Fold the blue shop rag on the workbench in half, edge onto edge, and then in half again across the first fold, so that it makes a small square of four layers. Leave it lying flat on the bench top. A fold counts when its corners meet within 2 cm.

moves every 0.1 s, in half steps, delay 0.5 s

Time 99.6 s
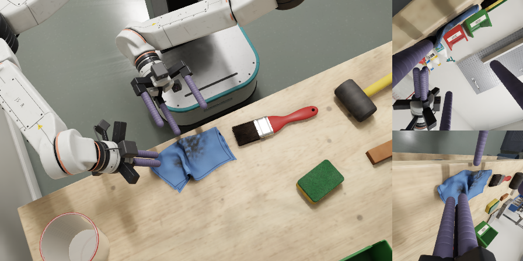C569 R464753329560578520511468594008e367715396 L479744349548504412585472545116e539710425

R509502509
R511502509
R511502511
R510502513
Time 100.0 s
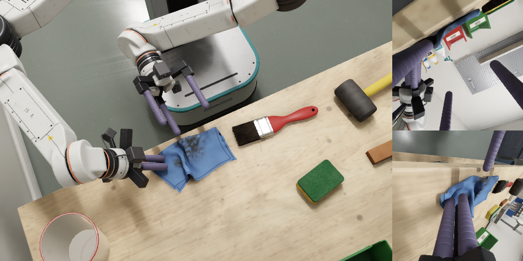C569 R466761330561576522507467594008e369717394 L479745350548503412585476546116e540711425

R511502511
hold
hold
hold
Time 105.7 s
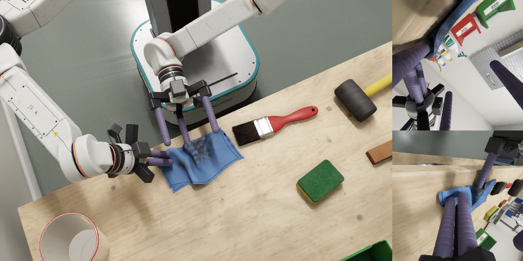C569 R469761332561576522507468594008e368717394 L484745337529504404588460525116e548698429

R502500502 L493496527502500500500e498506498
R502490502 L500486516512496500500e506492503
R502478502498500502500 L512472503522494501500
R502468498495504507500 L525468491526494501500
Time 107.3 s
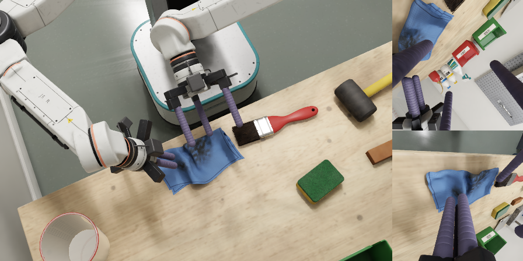C569 R473754327548587513520475595008e375710390 L499739337536541416588454516116e563694433

hold
hold
R502498502
hold
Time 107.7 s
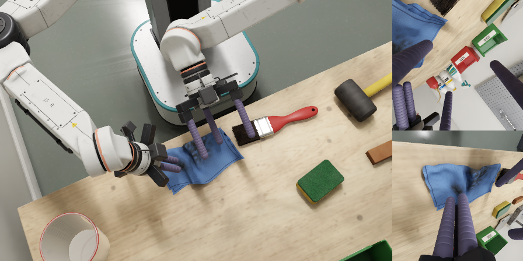C569 R474754326548587513520475595008e377710389 L504741333537545419588455516116e565696434

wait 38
R501508504 L502506502
R501518504 L502516502
R500524502 L500524502
R500526502 L500526502
R500522502 L502520502
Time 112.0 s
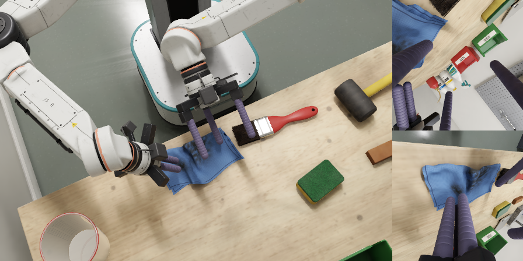C569 R474754326548587513520475595008e377711389 L504741333537545419588455516116e565696434

R500516502 L501512504e499516494
R498506502 L501506504
R494500499
R488502497
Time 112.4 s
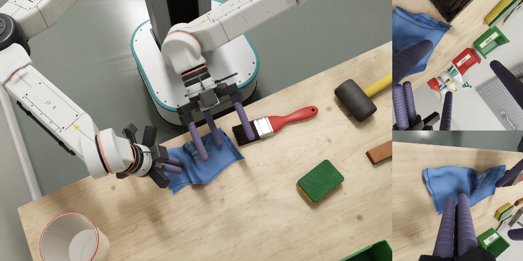C569 R474759326548587513520475595008e377712389 L504745333537545419588455516116e564697433

R485502494
R485500494
R486500496
R488502497
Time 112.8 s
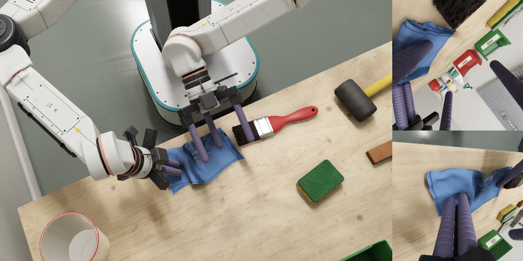C569 R474762326549586513519475595008e376713389 L504748333537545419588456516115e565699432

R492502499
hold
hold
R500500502
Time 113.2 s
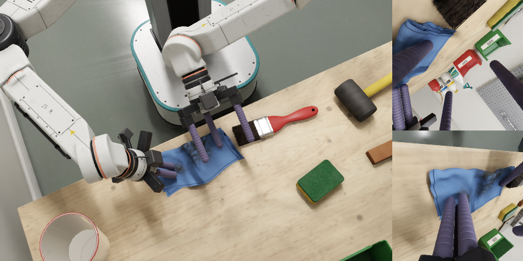C569 R471762324549586513520475595008e375713390 L504748333537545419588456516115e565699432

hold
hold
hold
hold
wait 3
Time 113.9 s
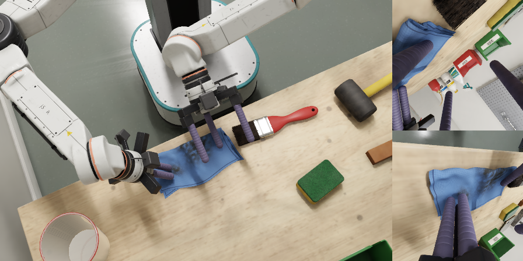C569 R469762324549586513520475595008e375713390 L504748333537545419588456516115e565699432

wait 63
R500498502 L502498502
R500486502 L502486502
R502470502498496502510 L500474504502500498496
R512460501489476505500 L491468507505504489500
R520460499479456507512 L483474508509510479491e480488498
R525470495474444511500 L479486507511512473500e474494495
R525482493472438511510 L477498507512514471495e471496492
R525490495472436511500 L477502509512514471500e471496492
R527490495472436511512 L475504509512514469495e469498492
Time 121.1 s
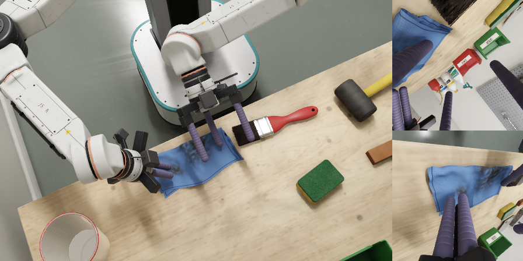C569 R470758323547587513516476596010e375712390 L504745333538546419587454515115e564698433

R527492495472436513500 L475504509512514469500e467500492
R529492496474436513513 L475506509512514469495e467502492
R529496498478436513500 L475508507512514467500e465504492
R531498498480434512513 L471510504514516466495e463506491
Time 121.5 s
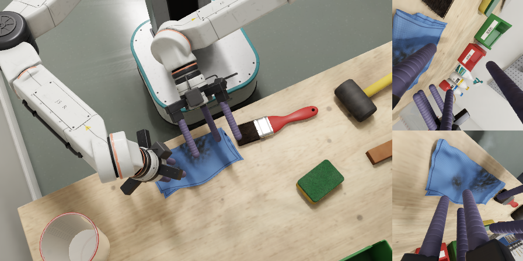C569 R475753322535593514474495596030e385705386 L499743334539545419577436502102e560695432

R532500498482434514500 L469512504514516466500e463506493
R534502502484434514513 L469514504514516466495e461506493
R534508504486434516500 L469516502514516466500e461512491
R528514505488438515500 L472518499514516467500e463514491
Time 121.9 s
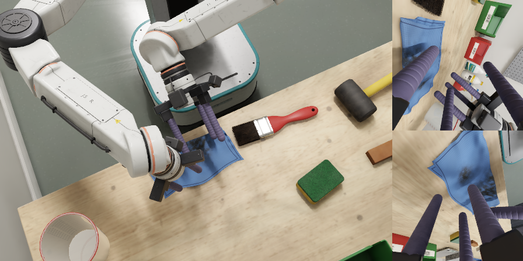C569 R481752320520597509431508572055e395699383 L493744335541543419558420487092e553694431

R517518506493460509500 L484516496509510479500e475516493
R505520509498486504500 L497508496
L500502498
R500502504 L502500502500500500500
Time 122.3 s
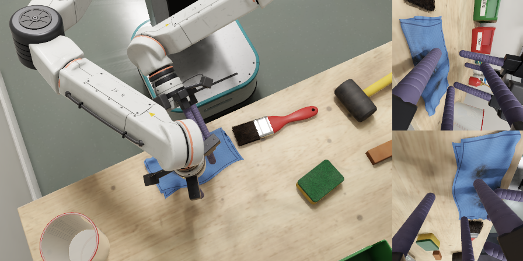C569 R488752319507600504404505528081e407694381 L487748335542541419532410472082e545694430

hold
hold
R502506502 L500506502
R502516502 L500514500
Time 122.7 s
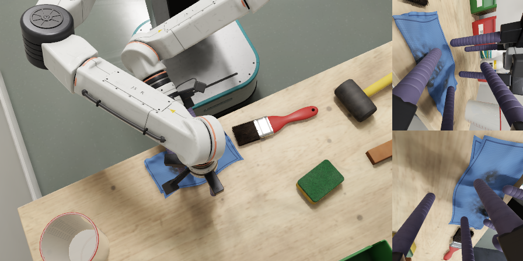C569 R491757320500600501400500503081e413693380 L484751334543539419519408465082e540696429

R500524502 L500520500
R500526500 L502522500
R500522502 L502518502
R502514502498500500489 L502512502500500500488
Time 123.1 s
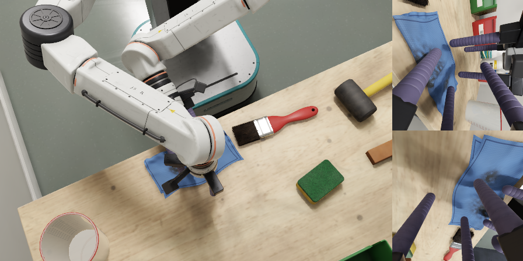C569 R491757320500600500400500504081e412693380 L484751334543539419518408465082e540696429

R501504504 L500506504e500514496
R499504506500500500490 L500508504500500500476
R497504506500500500490 L502506502
R497504506500500500490 L500504504500500500488
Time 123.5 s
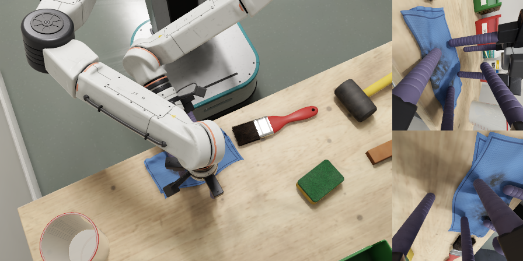C569 R491763320500600501400500504081e412696379 L484756333543539419518408465082e539698428

R497504508500500500490 L499506506
R497504510500500500490 L500504504500500500487
R497504510500500500490 L500506504
R497504510500500500490 L500504504500500500488
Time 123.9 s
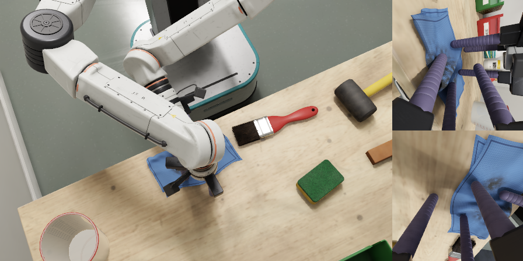C569 R491764321500600500400500504070e411696379 L483758334543539419518408465057e538700428

R497504510500500500490 L499506506
R497504510500500500490 L499504506500500500479
R497504510500500500490 L499506506
R497504510500500500490 L501504504
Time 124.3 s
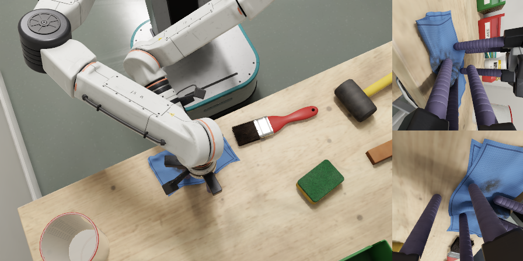C569 R490764322500600500400500504052e410696379 L483759334543539419518408465033e538700427

R497504508500500500490
R499502506500500500490 L500502504
R501502504500500500490
R501502504500500500491
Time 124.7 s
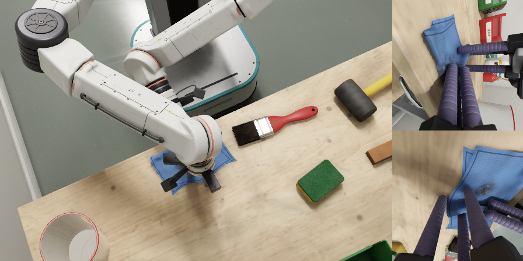C569 R489764323500600500400500504034e409696380 L483761335543539419518408465009e538700427

R500502502500500500494
R500502502500500500494
R500502502500500500495
R500496502498500504495 L500496504499500506500
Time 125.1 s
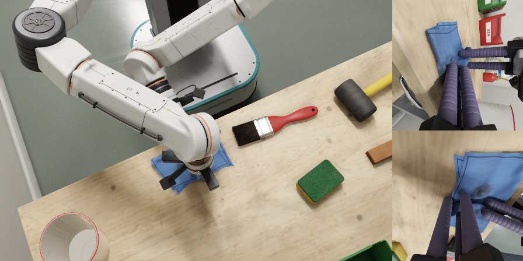C569 R489764324500600500400500504014e407696380 L483761335543539419518408466009e537700427

R500486502495500509495 L500486504497500510500
R502472502492500517500 L501472504492500517500e526496503
R500460502487500527500 L503460504485500526500e536494504
R500458502484500532500 L503458504482500530500e538494505
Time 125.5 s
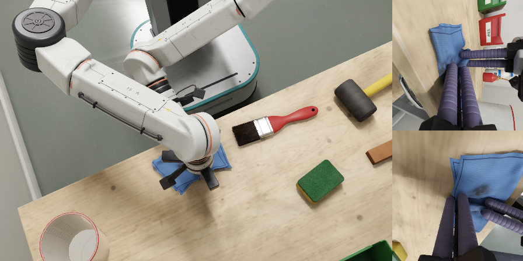C569 R488764324500600500400500504009e407696380 L483761335543539419518408466009e537700427

R500460502482500532500 L501462504484500530500
R500466502485500526500 L500470502487502527500
R498474502489500521500 L500476502490502519500
R498484500494500513500 L500486502493500511500
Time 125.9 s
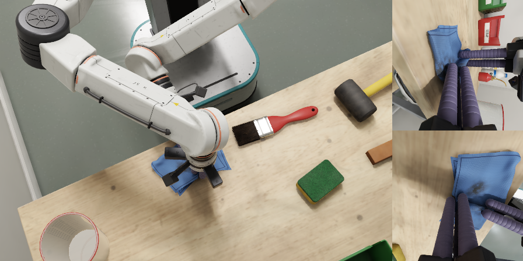C569 R488761324494600497400494504009e410693381 L483758335540539417525408468009e540699428

hold
hold
hold
L501496504
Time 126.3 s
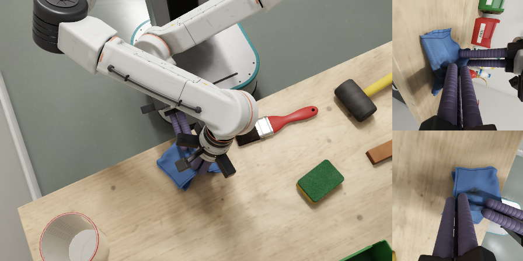C569 R488753324470594484404471506009e421683383 L483750335531537412546414480009e548697429

hold
hold
R503498504 L501498504
hold
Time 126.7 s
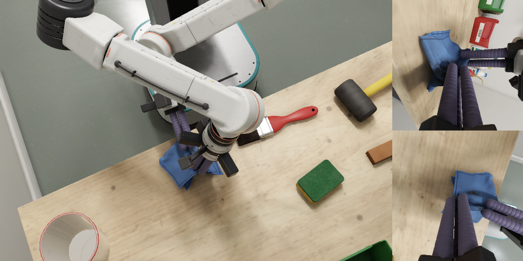C569 R488752324467593483406467507009e424681384 L483749335530536412549415482009e549696430

L501496504
hold
hold
R500484502495500505500 L501486504497500506500
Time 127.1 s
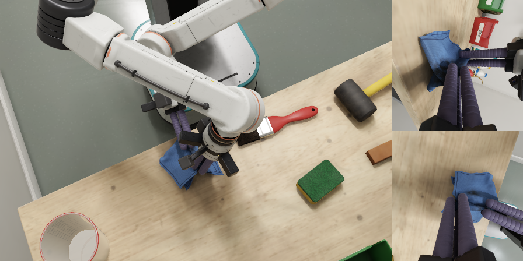C569 R488751324467593483406467507009e424681384 L483749335530536412549415482009e550696430

R500470502492500513500 L501472504494500513500e516500502
R500454502489500521500 L501456504489500521500e524498505
R498444500487500525500 L498446502487500525500e523496507
R489442495487500523500 L488444497487500523500e512496503
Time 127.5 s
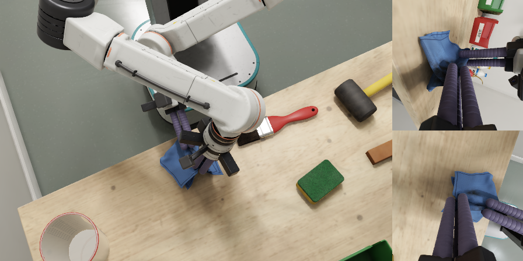C569 R488752324467593483406467507009e425681384 L483749335530536412549415482009e550696430

R475450491490500519500 L477452491490500519500e496498500
R462468483492500513500 L462470485493500511500e473506493
R454484478495500507500 L454486478495500505500
R451492476 L453492476498502504500
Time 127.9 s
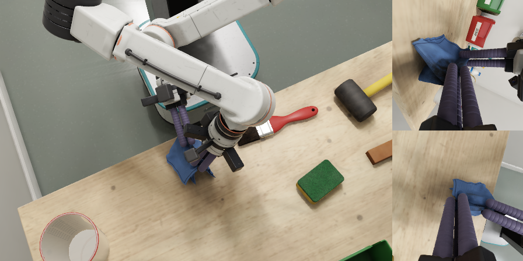C569 R488745324457587477410458509009e429677387 L483742335526534410558420486009e553695431

R456494478500500502500 L456494480
R469496486500500502500 L469496488498500502500e467514492
R483496494 L481496494e479516493
R492498497 Le490508497
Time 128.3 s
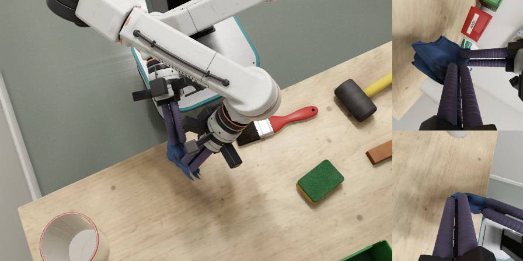C569 R481736321447580472416448512009e434670391 L477734332522531408568427492009e552694431

L500498502
hold
hold
hold
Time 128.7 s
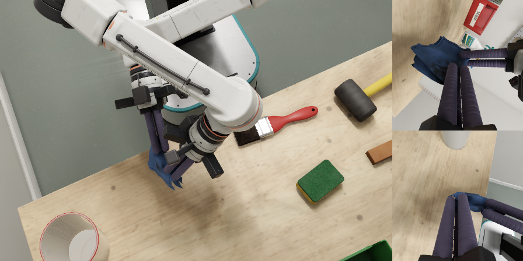C569 R473735316446579472416447512009e428670391 L468733327522531407569428492009e542696429

hold
L500498504
R500496502
hold
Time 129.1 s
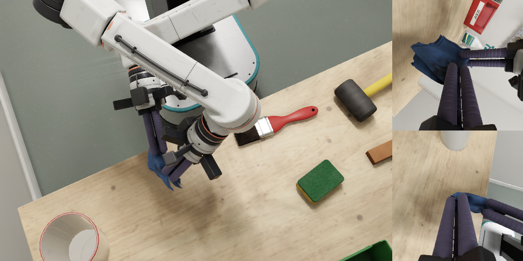C569 R472735315445579471416447512009e428670391 L468733327522531407569428492009e541697429

L500498504
hold
hold
hold
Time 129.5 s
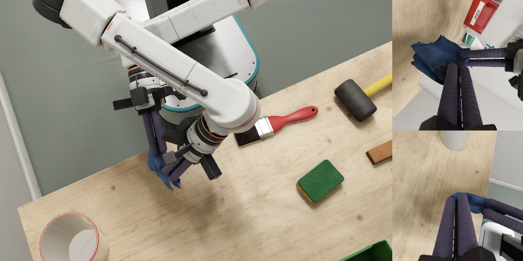C569 R472735315445579472416447512009e428670391 L468733327522531407569428492009e541697429

hold
hold
hold
hold
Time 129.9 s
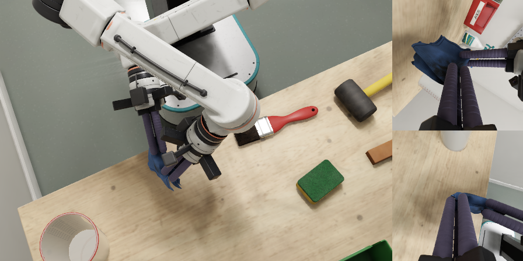C569 R472735315446579472416447512009e428670391 L468733327522531407569428492009e541697429

hold
R490504497495500507500 L490504497497500506500
R479514491492500515500 L479514491492500513500
R475528489487500523500 L477530491487502523500
R483538492485500526500 L484540496485502526500e503540490
R513538508490500519500 L513540510490500519500e523536493
R539532523495500509500 L539534523495500509500e546518500
R554524533 L554526533e558504505
R558522535502498498500 L558522535502500498500e556502507
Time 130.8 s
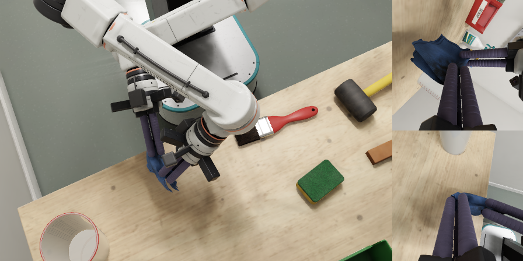C569 R470737314441575469419443514009e429670391 L465735326520529407572431494009e539698428

R558524533505500493500 L556522533505500495500e551500508
R559526531505500491500 L557524531505498491500e547498510
R559528531505500491500 L557526531505498491500
R555526531503500490500 L555526531505500491500
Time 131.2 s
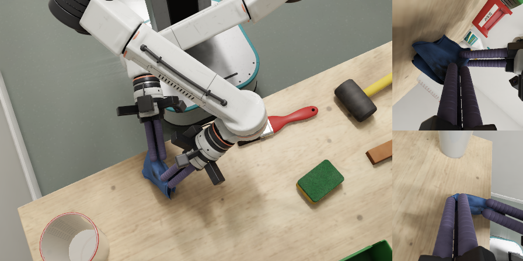C569 R471746315432564464428433519009e437673389 L467744326516525404581441498009e544704427

R551524529503500490500 L551526531505500491500
R543522526505500491500 L543522526505498493500
R530516520503500492500 L530516518503498494500e523506507
R519508512 L517508512502500496500e516508504
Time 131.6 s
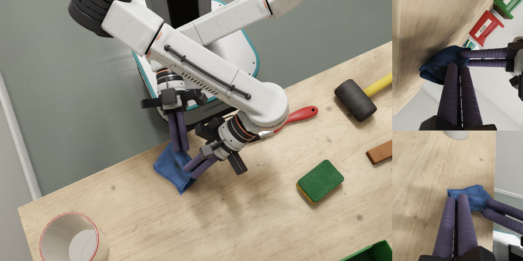C569 R484751322434567466426435517009e444676389 L480750333517526405579438497009e556704429

R507504507500500498500 L507502507
R502500502
hold
hold
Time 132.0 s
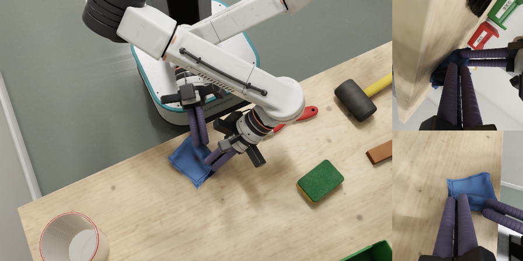C569 R495757328439572468422440515009e449680388 L491756339519528406575434495009e565702432

hold
hold
R504494500500500500515 L503492504500500500515
R506490497500500500529 L507486505500500500529
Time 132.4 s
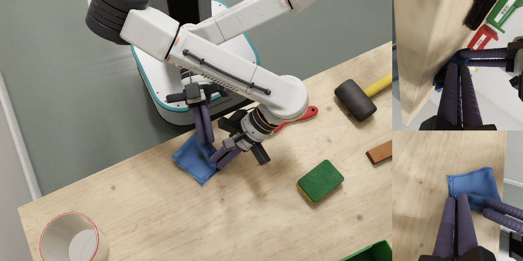C569 R498759329440574469420441515009e450681387 L493757340519529406574433494009e567703432

R506488497 L510482503
R508488499500500500521 L512484503498500500509
R512490503 L515486508
R517492508 L519490512
R521490513 L518492520
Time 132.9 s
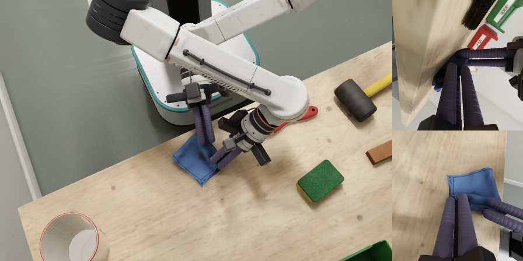C569 R498759328440574469420442515011e450682388 L494756341519529406574433494019e567703432

R524488515 L517492528
R524486515500500498500 L514488534502500498500
R524482515502500496500 L513484540502500496500e519492512
R520478515503500494500 L511482544503498492500e519488512
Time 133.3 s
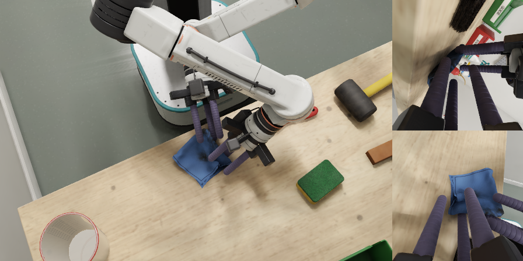C569 R500757328440574469420442515040e452681388 L496753341519529406574432494040e569701434

R519478512503500492500 L508482545503498490500
R515474510505500491500 L506478545505500491500
R515472510505500489500 L504476547505500489500
R515472510506500487500 L504476551505498489500
